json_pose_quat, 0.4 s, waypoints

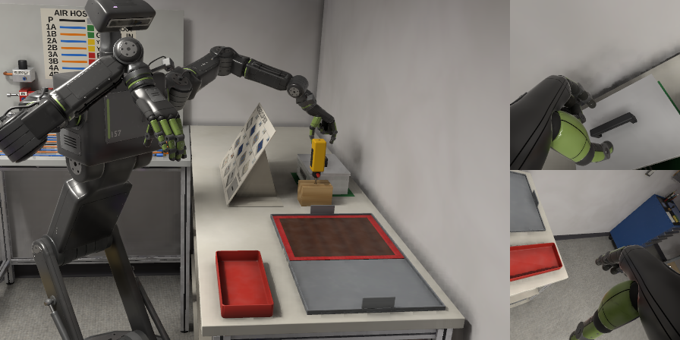R 461 -169 364, 0 0 -100, 100 0 0, 96, tips 15 -12 123, 21 106 124, 4 106 125, -13 107 122, -28 104 102. L 279 728 173, 2 -3 -100, -57 -82 1, 35, tips 15 -13 124, 15 -83 125, 6 -44 73, -10 -41 63, -22 -40 58. Base. Camera 1435 -979 754, -62 71 -33, 74 67 5
{"right": {"position": [0.461, -0.169, 0.364], "rotation": [0.000, -0.707, -0.707, 0.001], "gripper": 0.096, "thumb": [0.015, -0.012, 0.123], "index": [0.021, 0.106, 0.124], "middle": [0.004, 0.106, 0.125], "ring": [-0.013, 0.107, 0.122], "little": [-0.028, 0.104, 0.102]}, "left": {"position": [0.279, 0.728, 0.173], "rotation": [0.009, 0.954, -0.300, 0.015], "gripper": 0.035, "thumb": [0.015, -0.013, 0.124], "index": [0.015, -0.083, 0.125], "middle": [0.006, -0.044, 0.073], "ring": [-0.010, -0.041, 0.063], "little": [-0.022, -0.040, 0.058]}, "base": [0.000, 0.000, 0.000]}

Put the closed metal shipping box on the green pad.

{"right": {"position": [0.460, -0.169, 0.364]}, "left": {"position": [0.261, 0.692, 0.276], "rotation": [0.001, 0.953, -0.302, 0.003], "gripper": 0.047, "thumb": [0.015, -0.004, 0.124], "index": [0.015, -0.089, 0.125], "middle": [0.006, -0.044, 0.075], "ring": [-0.010, -0.041, 0.065], "little": [-0.021, -0.040, 0.059]}}
